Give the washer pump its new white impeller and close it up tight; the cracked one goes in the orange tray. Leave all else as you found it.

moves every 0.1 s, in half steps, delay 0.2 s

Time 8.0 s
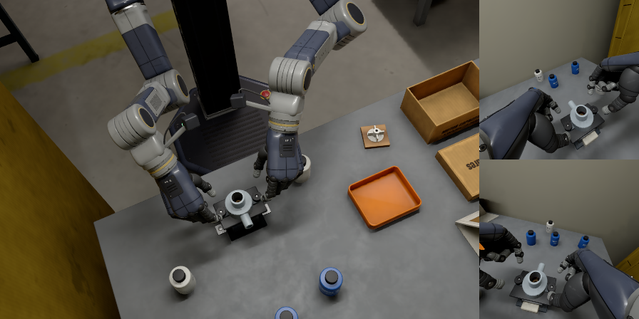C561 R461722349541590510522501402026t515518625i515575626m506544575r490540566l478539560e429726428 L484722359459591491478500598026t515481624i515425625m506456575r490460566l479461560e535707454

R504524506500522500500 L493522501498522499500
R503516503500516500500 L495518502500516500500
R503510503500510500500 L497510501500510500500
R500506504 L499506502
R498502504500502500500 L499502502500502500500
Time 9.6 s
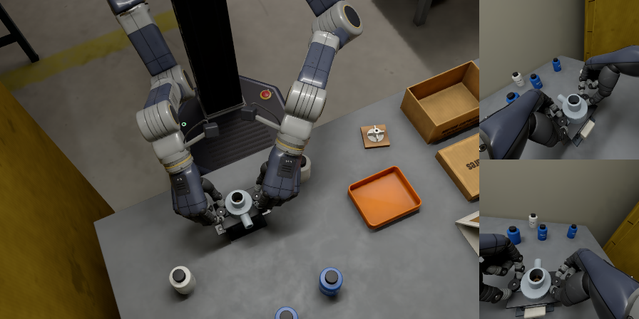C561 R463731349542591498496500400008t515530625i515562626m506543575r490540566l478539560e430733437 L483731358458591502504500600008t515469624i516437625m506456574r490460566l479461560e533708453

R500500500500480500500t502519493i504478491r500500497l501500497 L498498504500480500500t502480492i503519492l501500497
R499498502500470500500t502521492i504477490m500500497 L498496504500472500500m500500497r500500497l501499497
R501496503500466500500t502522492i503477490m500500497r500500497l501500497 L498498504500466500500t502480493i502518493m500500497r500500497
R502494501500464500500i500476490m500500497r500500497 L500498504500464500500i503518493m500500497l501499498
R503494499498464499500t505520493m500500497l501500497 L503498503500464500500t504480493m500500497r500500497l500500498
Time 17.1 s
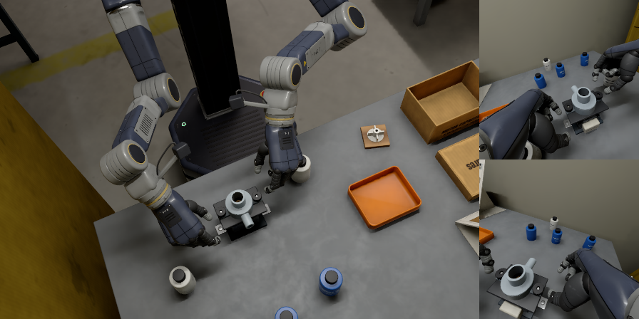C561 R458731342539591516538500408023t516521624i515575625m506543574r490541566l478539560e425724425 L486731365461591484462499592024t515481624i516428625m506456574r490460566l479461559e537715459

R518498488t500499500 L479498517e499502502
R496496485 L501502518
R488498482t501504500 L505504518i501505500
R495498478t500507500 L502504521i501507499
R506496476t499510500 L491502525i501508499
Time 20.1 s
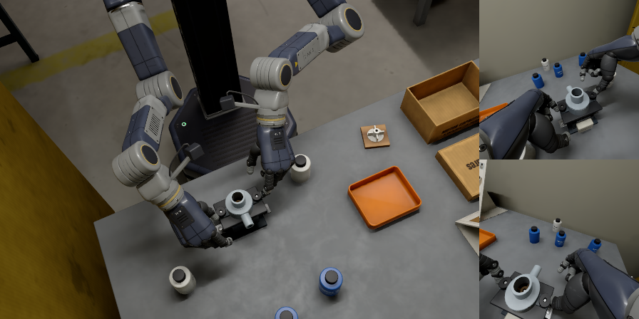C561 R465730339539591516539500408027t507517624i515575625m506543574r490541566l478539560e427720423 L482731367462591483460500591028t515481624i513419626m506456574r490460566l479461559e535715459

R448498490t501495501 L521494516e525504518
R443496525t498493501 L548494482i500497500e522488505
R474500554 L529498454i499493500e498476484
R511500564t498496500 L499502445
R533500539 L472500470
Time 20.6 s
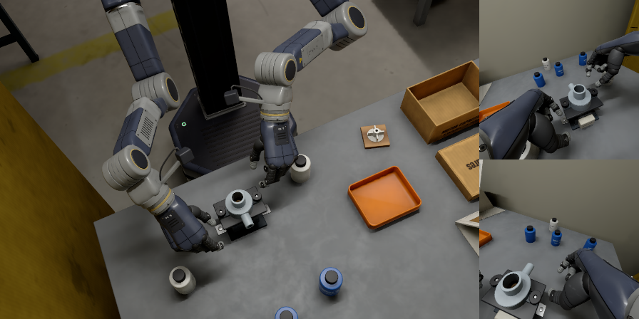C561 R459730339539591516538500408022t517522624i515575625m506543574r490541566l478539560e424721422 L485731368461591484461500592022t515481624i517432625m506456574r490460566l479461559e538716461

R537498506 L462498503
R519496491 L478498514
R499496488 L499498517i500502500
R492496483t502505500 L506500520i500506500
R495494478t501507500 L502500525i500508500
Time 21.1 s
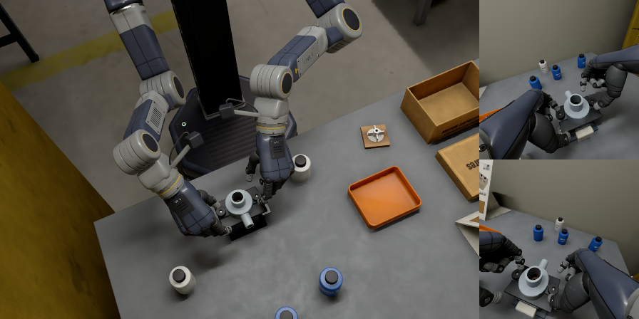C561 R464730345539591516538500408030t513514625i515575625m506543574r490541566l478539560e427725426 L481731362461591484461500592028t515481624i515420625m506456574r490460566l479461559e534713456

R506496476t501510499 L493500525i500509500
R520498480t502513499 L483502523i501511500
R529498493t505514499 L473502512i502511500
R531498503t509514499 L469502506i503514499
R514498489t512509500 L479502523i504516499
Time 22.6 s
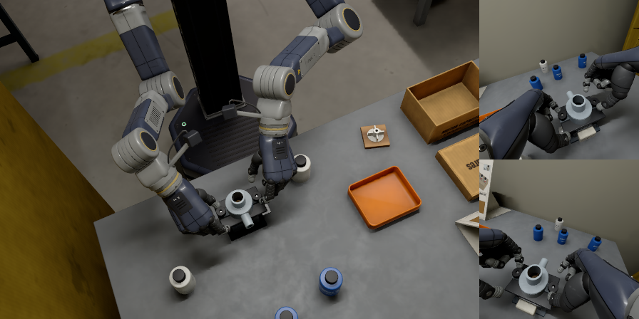C561 R464730346539591516538500408028t514516625i515575625m506543574r490541566l478539560e427725426 L482731362461591484461499592027t515481624i514422625m506456574r490460566l479461559e533713456

R495498478t501509499 L503500523i501508500e513504510
R505498478t500512499 L493500525i501510500
R521500483t503513499 L483502523i501511500
R529500498t505509499 L473502512i502512500
R527498508t505504500 L469500506i503512499
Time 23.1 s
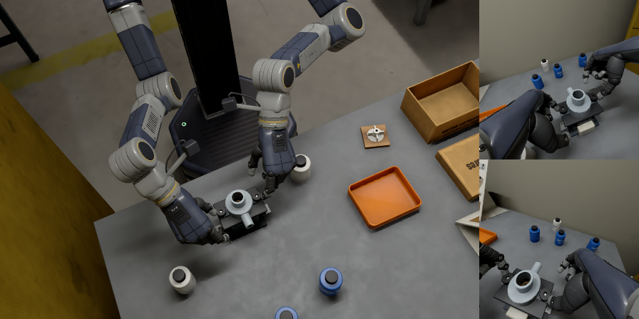C561 R463730341539591516538500408029t511515624i515575625m506543574r490541566l478539560e426721423 L482731366461591483461500592029t515481624i514419625m506456574r490460566l479461559e536714458

R502498490t503499500 L479496523i503512499
R474498471t500495501 L494496537i504513499
R449498492t499494501 L527496514i502505499
R445498530t498495501 L547496479i499495500
R472496558 L530498452i499493500
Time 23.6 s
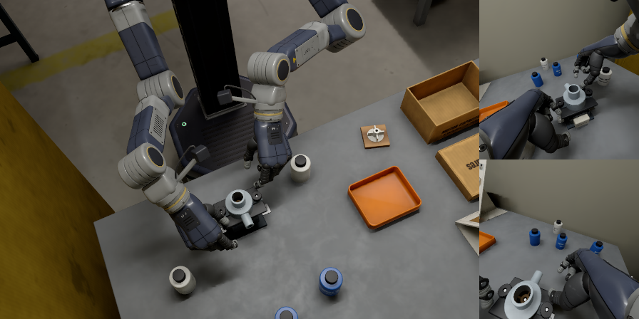C561 R466730337539591516538500408021t517523624i515575625m506543574r490541566l478539560e426718421 L480731371461591484461500592022t515481624i516431625m506456574r490460566l479461559e536716460

R504492565 L501500444i499494501e482468468
R520494548 L471498467
R519496526 L459496499
R512498512 L476498515
R506500507 L501500518
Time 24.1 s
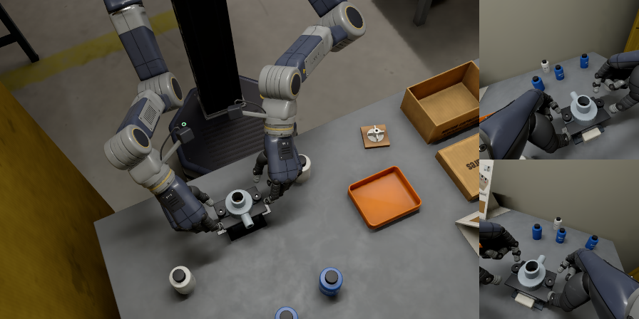C561 R460729348539591516538499407026t515518625i515575625m506543574r490541566l478539560e425727427 L484731361461591485462499592025t515481624i515425625m506456574r490460566l479461559e534712456

L508502521i500505499
L505502524i500507499
L495502526i500509499
L482500525i501510499
L472502514i501511499
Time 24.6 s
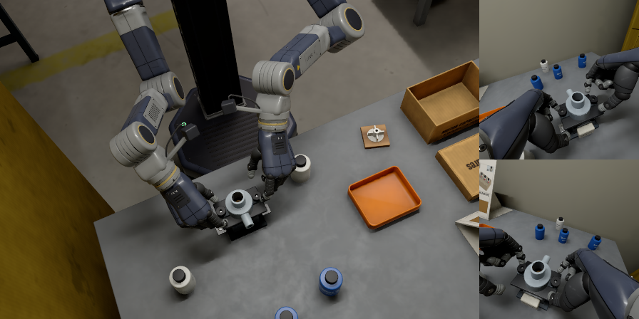C561 R462729349539591516538500408026t515518625i515575625m506543574r490541566l478539560e426727428 L482731364461591484461500592029t515481624i514419625m506456574r490460566l479461559e535714458

L467502505i503512499
R497498501 L478498521i503513499
L493498536i503514499
L521498516i504514499e525504518
L548500480i500498501
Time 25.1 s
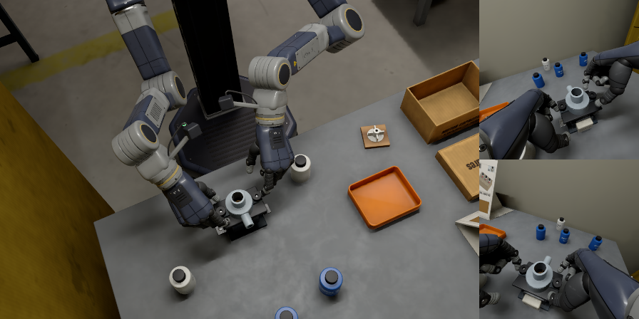C561 R463729350539591516539500408026t515518625i515575625m506543574r490541566l478539560e426727428 L481731368462591483459500591028t515481624i513421625m506456574r490460566l479461559e535715459

L531500450i499493501
L503500440
L489498460
hold
hold
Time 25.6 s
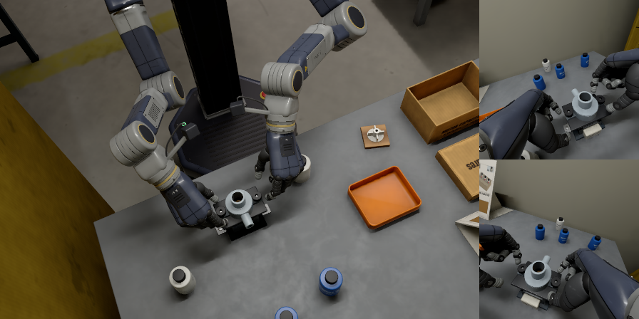C561 R462729349539591516538500408026t515518625i515575625m506543574r490541566l478539560e426727428 L486731361461591485462499592025t515481624i515426625m506456574r490460566l479461559e535713457

hold
hold
hold
L500500500
L500500500
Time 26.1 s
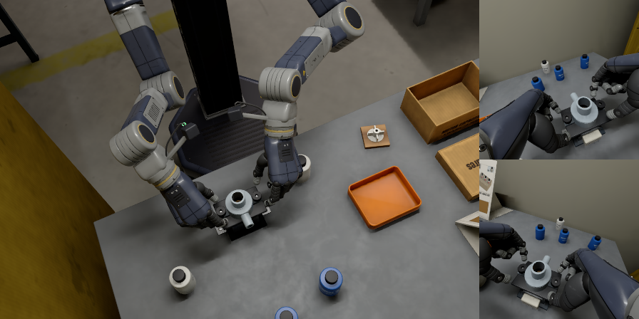C561 R462729350539591516538500408026t515518625i515575625m506543574r490541566l478539560e426727428 L485731360461591484462500592025t515481624i515425625m506456574r490460566l479461559e535712456

hold
hold
L478500510
L463500519
L477498518
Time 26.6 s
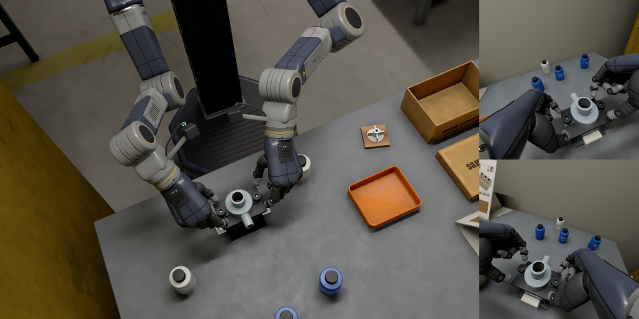C561 R462729349539591516538500408026t515518625i515575625m506543574r490541566l478539560e426727428 L485731359461591484461500592025t515481624i515425625m506456574r490460566l479461559e534712456

L502496516
L508496521
L506496527i501506500
L494498528i501508499
L482500525i501511499e505502504
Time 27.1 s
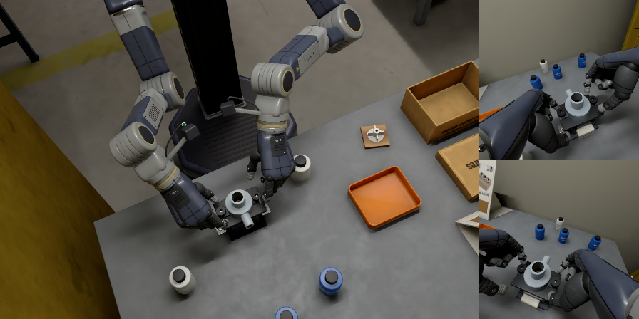C561 R462729349539591516538500408026t515518625i515575625m506543574r490541566l478539560e426727428 L482731364461591484461500592029t515481624i515418626m506456574r490460566l479461559e534714457

L472500514i501513499
L468498503i503514499
L481496518i503513499
L499496532i503513499
L526496511
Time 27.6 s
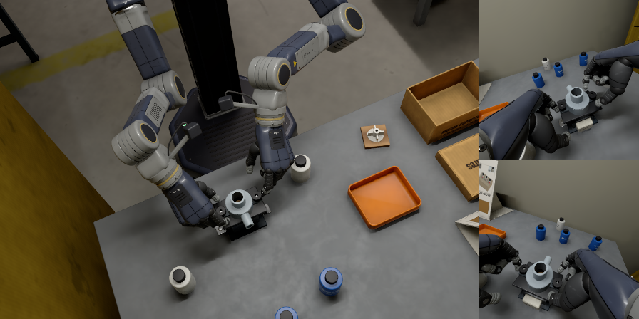C561 R463729350539591516539500408026t515518625i515575625m506543574r490541566l478539560e426727428 L481731367462591483459500591028t515481624i513420625m506456574r490460566l479461559e535714458

L548498480i500497501
L529498454i499493501
L499498445i499493501
L470498469
L460500502
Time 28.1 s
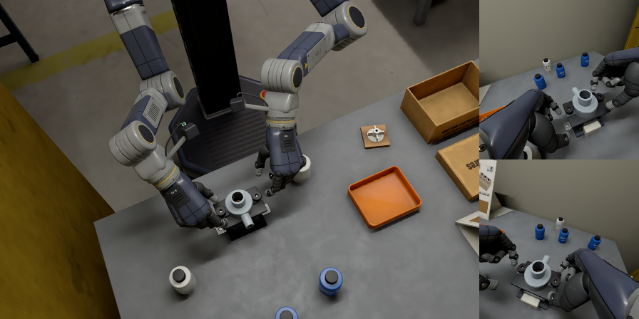C561 R462729350539591516538500408026t515518625i515575625m506543574r490541566l478539560e426727428 L486731363461591484462499592024t515481624i516427625m506456574r490460566l479461559e537714459

L477500516e500500500
L502498516
L509498519
L503500523i501506499
L493500525i501508499
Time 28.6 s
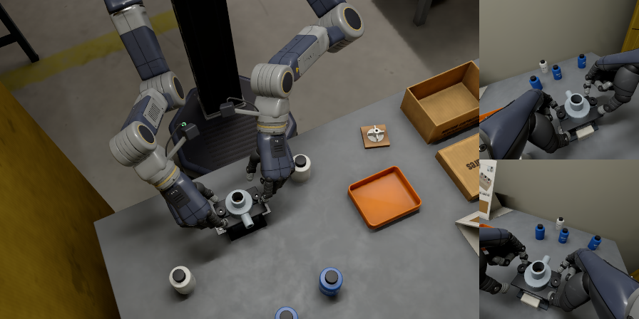C561 R462729349539591516538500408026t515518625i515575625m506543574r490541566l478539560e426727428 L482731363461591484461500592028t515481624i515420626m506456574r490460566l479461559e534712456

L482500525i501508499
L471500511i502508500
L470500500i502505500
L487498514
L516500529i500496501
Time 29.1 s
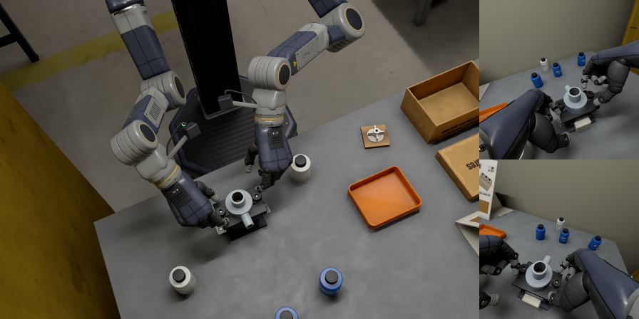C561 R463729350539591516538500408026t515518625i515575625m506543574r490541566l478539560e426727428 L480731367461591484461500592022t515481624i515431624m506456574r490460566l479461559e535715458

L543498513i499496501
L550498481i499496500
L528494453i499497500
L496492441e478464466
L479490453e477466468
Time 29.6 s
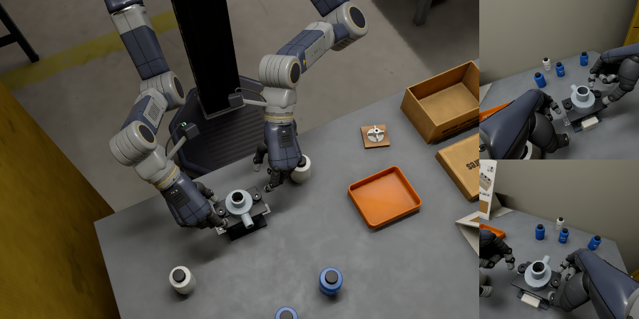C561 R462729350539591516538500408026t515518625i515575625m506543574r490541566l478539560e426727428 L486731366461591484461500592025t515481624i515426625m506456574r490460566l479461559e537716460

L480492476
L486494492
L494496499
hold
hold
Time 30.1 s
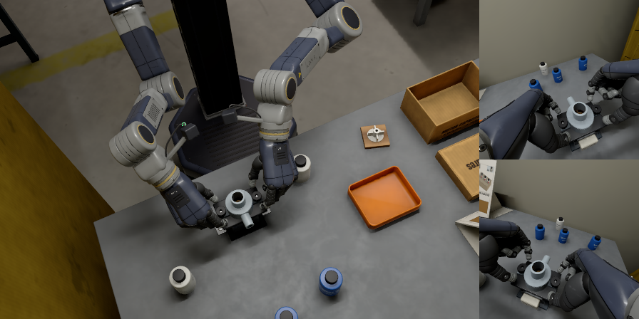C561 R462729349539591516538500408026t515518625i515575625m506543574r490541566l478539560e426727428 L483729357461591484462499592025t515481624i515425625m506456574r490460566l479461559e533709454

hold
R501502503t500510500i500493501 L498502504t500492500i500508500
R501504503t500514500i500489501 L498504505t500488500i500512500
Ri500489500 Li501512500
Rt500511500i501487500 Lt500490500i501512500
R501498503t500504499i500494499l501500499 Lt500492500i501505500
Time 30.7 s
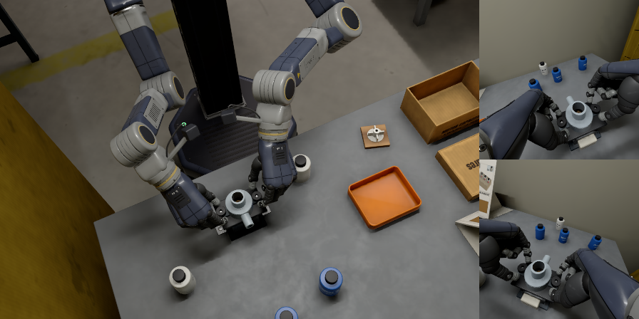C561 R462730349539591516538500408012t515528625i515568626m506543574r490541566l478539560e426728428 L482730358461591484462500592013t515473624i515433626m506456574r490460566l479461559e533710454

R501498503500498500500t501508497i501492497m500500497r500500498l501501498 L501498503500498500500t500502500i500502499
R502500501500488500500t501511496i501489496r500500497l501500497 L501500503500488500500t500499499i500505498
R502498501500480500500m500500497 L498500504498480499500t500494498i501510497m500500497r500500498l500500498
R500490500500486500500t501512497i502489497m500500497r500500497l501500497 L498492504500486500500t501489497i502511497r500500497
R502484501m500500497r500500497 L500482504m500500497l501500497
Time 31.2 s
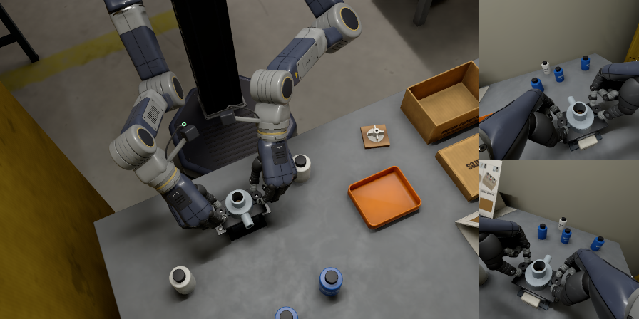C561 R463730349538591519544500410005t515532624i515562625m507543572r490541564l479539557e426727427 L482730358462591482456500590008t515470624i515439625m506456574r490460566l479461559e532710454

R503480503500502500500m500500497l501500498 L500478504500502500500t501489497i502512497m500500497r500500497
R500480504500506500500m500500497r499500497l500500498 L499482502498506499500m500500497r500500497l501499498
R500484504500510500500 L500484500500512500500m500500497l501499498
R501488503500514500500m500500497r500501497l500500498 L502486501500514500500m500500497r500500497l500500498
R501490503500512500500 L502490501500510500500m500500497l500500498
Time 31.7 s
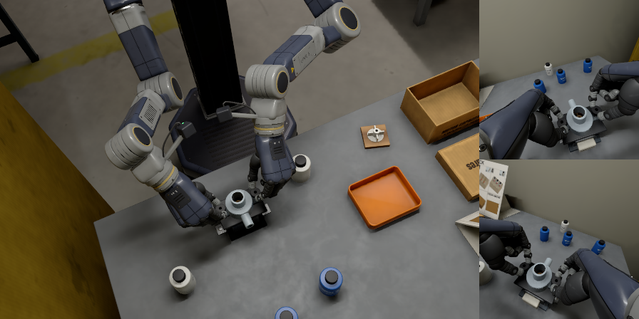C561 R463726349538591519545500411005t515532624i516562625m507544567r490540560l479539554e426724425 L482726358462591481455500589006t515469624i516440626m506456569r490460561l479460555e531709453

Rm500500497r500501498l500501498 L500494500500506500500
R499496502499502502500 Lm500500497r500499498l500499498
R499498502
Rt502512497m500501499r500501499l500501499
Lt502488497m500499498r500499498l500499499
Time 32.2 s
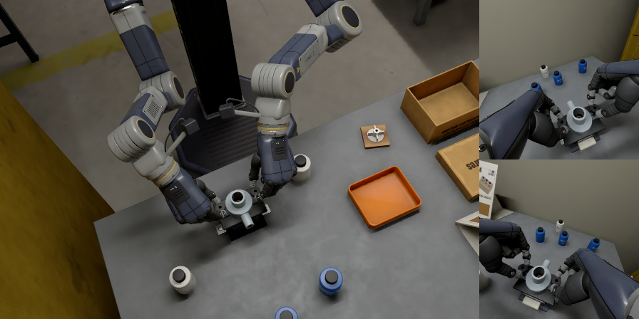C561 R463725349539591516538501408005t515532624i516562625m507544564r490541557l479540552e427725426 L482725357461591484462500592006t515469624i516440626m507456565r490460558l479460553e532707453

hold
hold
L500498504r499498499
hold
hold
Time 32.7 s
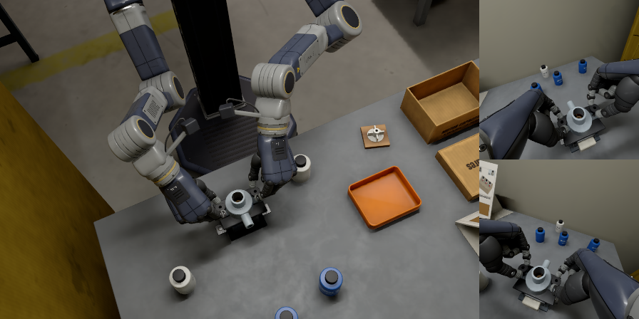C561 R463725349538591516538500408006t515533625i516562625m507545563r490542556l478541551e427725426 L482725357461591484461500592007t516469624i516440626m507455563r490459556l478459551e532707453

hold
R487498501 L512498497
R472502498 L527502493
R467520496 L539518487
R467542496 L542538484
R463560494 L545558483e510516513
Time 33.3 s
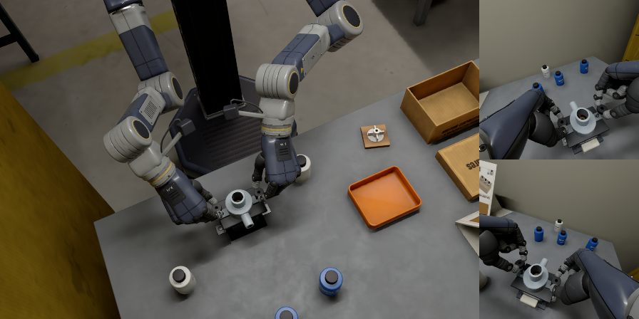C561 R460725349538591516538500408006t515533625i516562625m507545563r490542556l478541551e425725426 L485725357461591484461500592007t516469624i516440626m507455563r490457556l478458551e533707453

R461566494 L544568485e509518515
R468564494 L540566485
R475558497 L531558485
R485550500 L517548490
R493538501 L506540496
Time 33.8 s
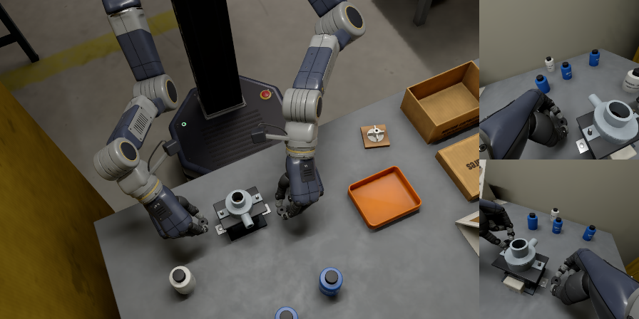C561 R450740347539591517538500408006t515533625i516562625m507545563r490542556l478541551e420731430 L497740351461591484462499592007t516469624i516440626m507455563r490457556l478458551e535712456

R497524501 L502526501
R499512502 L499514502
L501506503
R501502503 L501502503
L501500503
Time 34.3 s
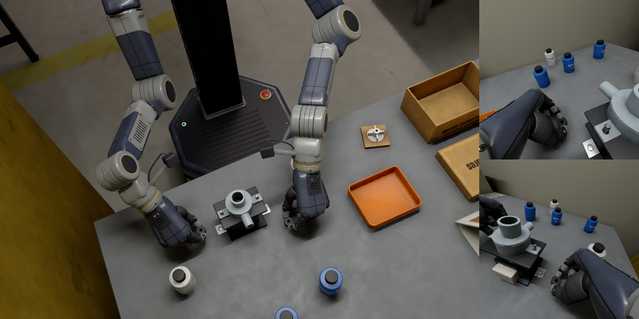C561 R448750346539591517539501408006t515533625i516562625m507545563r490542556l478541551e419734432 L499750349461591484461500592007t516469624i516440626m507455563r490457556l478458551e533715457

hold
L499498502
hold
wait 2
R499500502t501506498i500495498 L501500503t500494498i500506498
R499504502t500499500i500499500 L501504503t501500500i500501500
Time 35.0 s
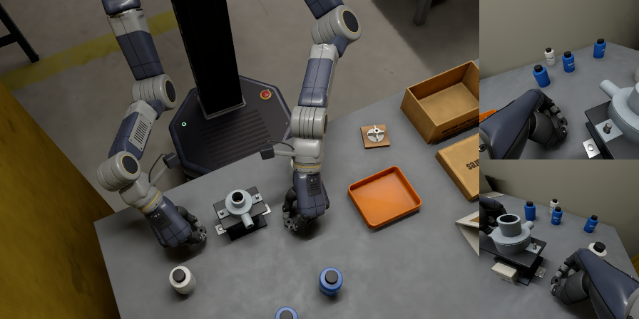C561 R448750346538591516538500408006t515533625i516562625m507545563r490542556l478541551e419734433 L499751349461591484461500592007t516469624i516440626m507455563r490457556l478458551e533715457

Rt500498500i500501500 Lt500502500i500498500
Rt500497500i500502500 Lt500503500i500497500
Rt500497500i500504500 Lt500503500i500496500
R501496503t500492500i500508500m500500502r500499502l500499501 L499496502t500507500i500491500m500500502r500501502l500501502
R499484502t500485500i500515500m500497504r500497503l500499505 L500482504t500514500i500484500m500502506r501503503l500501504
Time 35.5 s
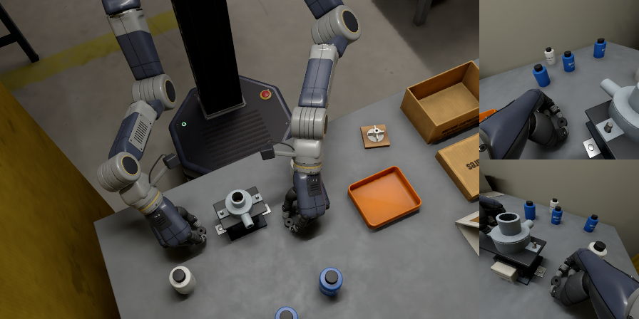C561 R448751346539591516538500408010t515530625i516564625m507545563r490542556l478541551e419734433 L499751349461591484461500592011t516472624i516437626m507455563r490457556l478458551e533715458

R499470502t500485500i500513500m500498508r500499506e509488489 L500468504498502499500t499513500i499485499m500501505r500502506l500501503
R505458504497494503500m500499507r500499504 L505460509500510496500m500500506r500501504l501501505
R513452506493486506500m499501506r500500503 L508458512500520489500m500500506r500500503
R521448507491478509500t500499500m499501504r500500502l500500502 L511460516499526487500i500499500r500500502l501501504
R525446509488474512500r500500502 L514462517500528485500m500501504r500500502e521472496
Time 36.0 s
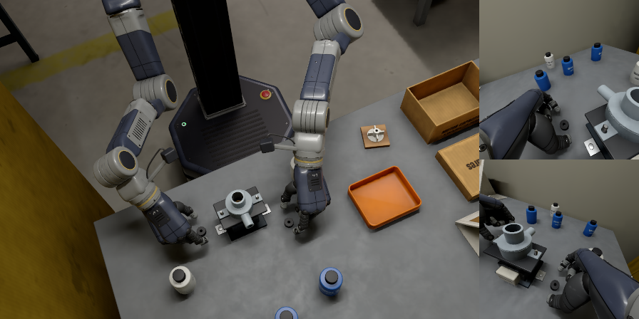C561 R449744347537592516541499409032t515514625i515580626m507543571r490540562l478540556e420732431 L500745350463592486466501594033t515486624i515420625m507456569r490460562l478460556e534714457

R528448510488474512500r500500502 L514464517501528483500r500500502
R530448511488474512500r500500502l500500502 L512466516499530482500r500500502l500500501
R528448510488472512500r500500502l501499502 L511466516501530483500r500500502
R526450511488472512500 L513466515501530483500r500500502
R529454513490474513500 L513464515498530484500
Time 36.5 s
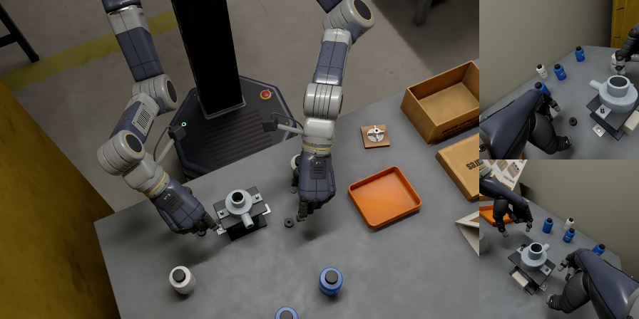C561 R455731348522597513562496422033t515513625i515580626m506543574r490540565l478540558e422726425 L504736355475597494493504600034t515487624i515420625m507457574r490460565l479461559e539707457

R537456515490474513500 L511464516500530485500
R542462514488474512500 L509464515501528483500
R544470515489476510500 L509468515501528483500
R540478514490478508500 L509470515499524487500
R534482513491480509500 L508472512499520488500
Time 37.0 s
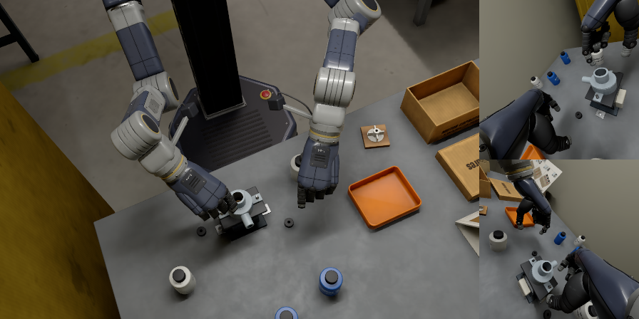C561 R465720351508599506580498440033t515513625i515580626m506543574r490540566l479539559e425717420 L507726358490600499522503598034t515487624i515420625m507457574r490460566l479461559e542701455

R527488512494486508500 L506480511500516491500
R520490509496490505500 L505486509501512494500
R512494508497494503500 L502492505502506496500
R505494504497496501500 L500494504501504498500
R501496503
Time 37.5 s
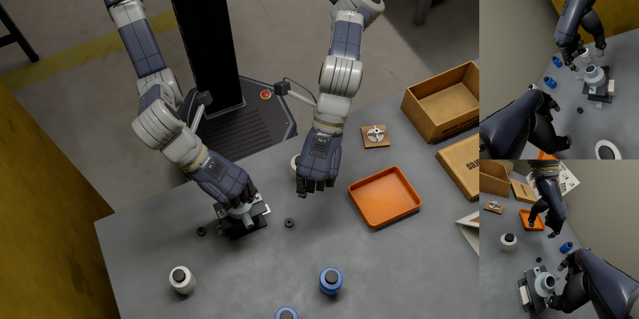C561 R472716354500600501588500453033t515513625i515580626m506543574r490540566l479539559e429713419 L510721361499600500537500593034t515487624i515420625m507457574r490460566l479461559e543696454

hold
R501498503
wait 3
R498512504t500497500i500503500
R500526504
R502532505
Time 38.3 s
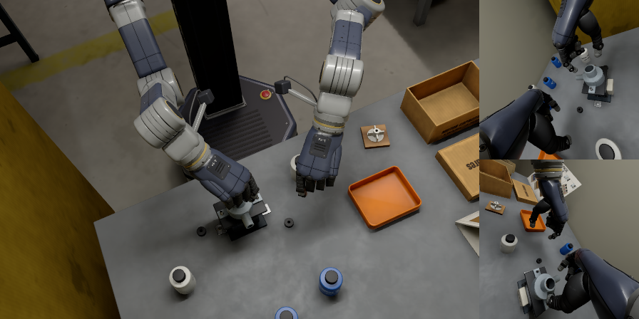C561 R473716354500600500589500454033t515513625i515580626m506543574r490540566l479539559e429713418 L510721361499600500538500592034t515487624i515420625m507457574r490460566l479461559e543696454

R501530503
R502520501
R502510501
R499504502
L499498502
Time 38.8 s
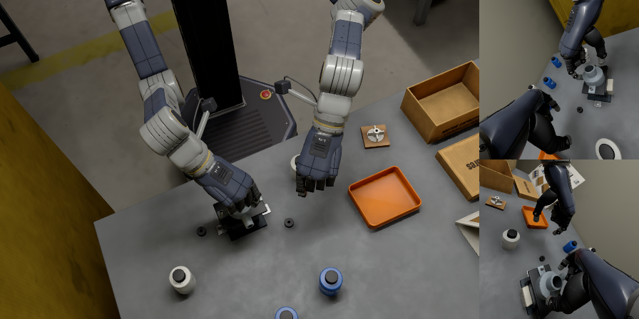C561 R473723354500600500589500453037t515511625i515583626m506543574r490540566l479539559e429717421 L510721361499600500538500592034t515487624i515420625m507457574r490460566l479461559e543696454

hold
hold
R499502502t500504500i499496500
R499504502t500512500i499488500
Ri500488500
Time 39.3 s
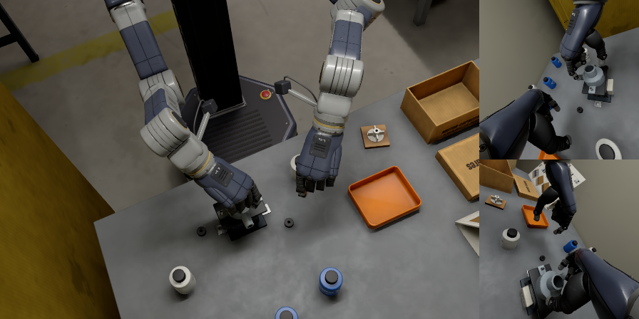C561 R473724354500600500589500453037t515511625i515583626m506543574r490540566l479539559e428718421 L510721361499600500538500592034t515487624i515420625m507457574r490460566l479461559e543696454

R499500502t500511500i500487500
Rt500511500i501487500
Rt500511500i500489500
Rt500502500
Rt501507497i501492497
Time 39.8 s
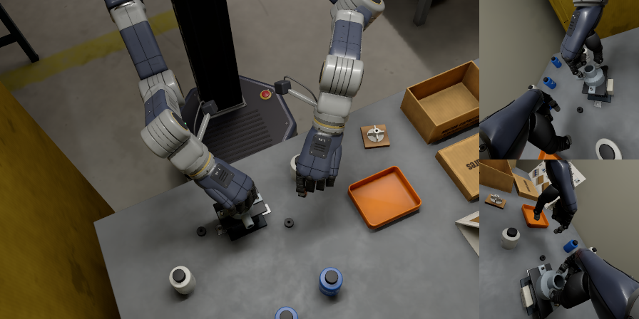C561 R473724354500600500589500453015t515525625i515566626m506543574r490540566l479539559e428718421 L510721361499600500538500592034t515487624i515420625m507457574r490460566l479461559e543696454

R501492503t502515495i503484494m500500497r500500497l500500498
R499482502t502523493i503480492l501500497
R499474502i503481493
R499472502i503481493m500500497r500500497l501501497
R500470504m500500497
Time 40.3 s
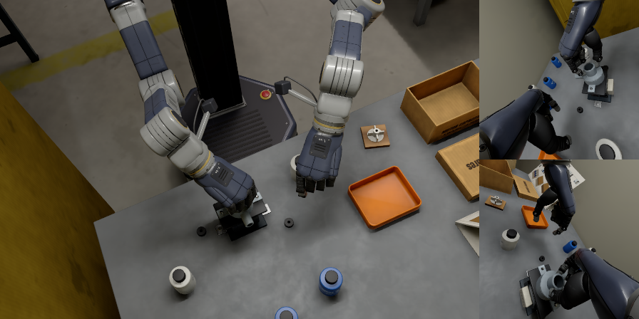C561 R473722354500600500589500453014t515525624i515564625m506543571r491540563l479539557e429717421 L510721361499600500538500592034t515487624i515420625m507457574r490460566l479461559e543696454

R500470504m500500497r500500497l500500498
R499476502m500500497r499500497l500500498
R498488504
R498492504m500500497r500501497l500501498
R500494504
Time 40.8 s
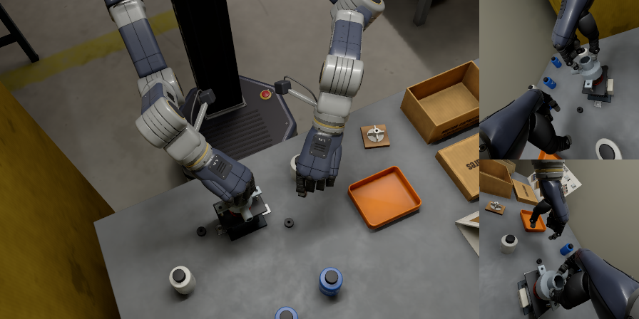C561 R473716354500600500589500453014t515525625i515564625m506544567r490540559l479540554e429713419 L510721361499600500538500592034t515487624i515420625m507457574r490460566l479461559e543696454

Rm500500497l500501498
hold
Rm500501498r499501499l500501499
hold
R495498502 L497498503t500496500i500504500
R482498501r500502499 L485500500t500495500i500505500
